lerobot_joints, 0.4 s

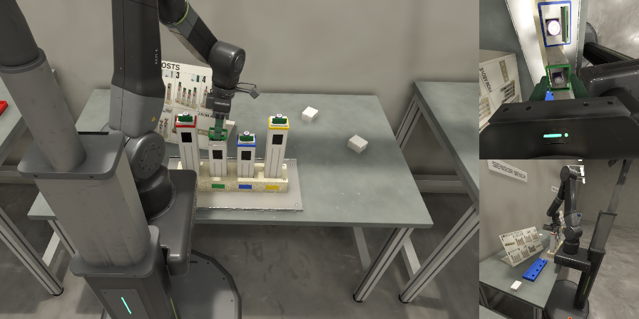R joints 31 25 116 3 51 -123, 267 -188 238, -16 14 -98, -99 -1 16, 46. Torso joints 499. Base. Camera -521 -247 926, 70 -1 -72, 1 -100 2
{"j1.pos": 30.6, "j2.pos": 24.9, "j3.pos": 116.3, "j4.pos": 3.0, "j5.pos": 51.0, "j6.pos": -122.5, "grip.pos": 42, "t1.pos": 499.2, "forward.pos": 0.0, "left.pos": 0.0, "turn_left.pos": 0.0}

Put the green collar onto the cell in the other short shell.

{"j1.pos": 31.4, "j2.pos": 27.3, "j3.pos": 114.4, "j4.pos": 4.1, "j5.pos": 54.4, "j6.pos": -123.3, "grip.pos": 33, "t1.pos": 499.2, "forward.pos": 0.0, "left.pos": 0.0, "turn_left.pos": 0.0}
